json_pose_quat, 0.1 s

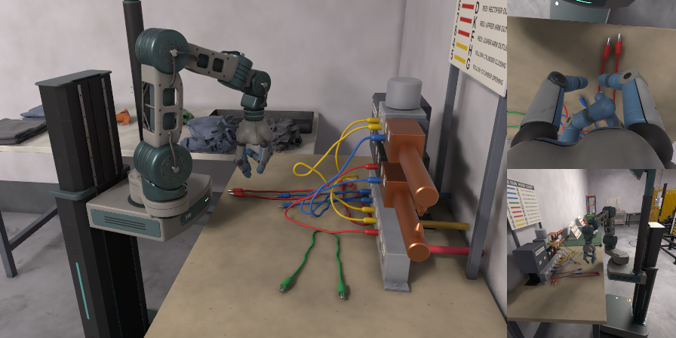R 314 145 108, -3 1 -100, 50 87 0, 25, tips 0 -22 158, 28 0 157, 0 22 158, 23 0 98. Base. Camera 758 -962 601, -35 86 -38, 93 36 -2
{"arm": {"position": [0.314, 0.145, 0.108], "rotation": [0.014, -0.257, -0.966, -0.003], "gripper": 0.025, "thumb": [0.000, -0.022, 0.158], "index": [0.028, 0.000, 0.157], "middle": [0.000, 0.022, 0.158], "ring": [0.023, 0.000, 0.098]}, "base": [0.000, 0.000, 0.000]}

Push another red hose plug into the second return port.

{"arm": {"position": [0.294, 0.160, 0.089], "rotation": [0.017, -0.072, -0.997, 0.001], "index": [0.029, 0.000, 0.157], "ring": [0.023, 0.000, 0.099]}}
